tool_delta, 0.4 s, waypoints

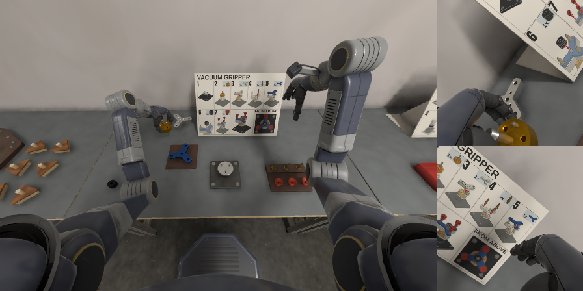R 263 332 437, 0 100 0, 0 0 100, 96, tips 15 -12 123, 21 106 124, 4 106 125, -13 107 122, -28 104 102. L -256 496 502, -1 100 1, -41 1 -91, 51, tips 16 -13 124, 24 -79 125, 7 -79 125, -10 -43 56, -22 -41 51. Base. Head 0 52. Camera 589, 0 79 61, 100 0 0

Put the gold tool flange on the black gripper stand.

R500500500500500500500 L640532482500501534486t502467492i498518497m500518495r500500500l501501501 B500500500
